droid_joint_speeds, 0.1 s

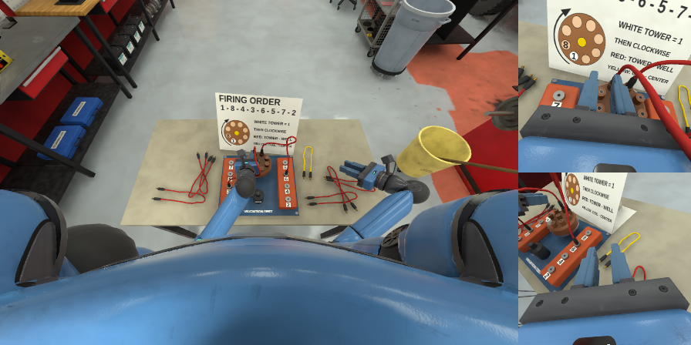R joints 53 -1 114 67 -105 109, 432 -349 221, 66 61 -44, 68 -73 0, 23. L joints -34 -9 113 139 51 45, 526 50 169, 91 0 -42, 0 -100 0, 23. Torso joints 806. Base. Head 0 63. Camera 93 -1 832, 45 0 -89, 0 -100 0

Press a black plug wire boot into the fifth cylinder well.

[0.00, 0.00, -0.01, 0.00, 0.00, 0.00, 0.76, 0.42, -0.16, 0.34, 0.47, -0.10, -0.57, 0.76, 0.000, 0.000, 0.000, 0.00, 0.00, 0.00]
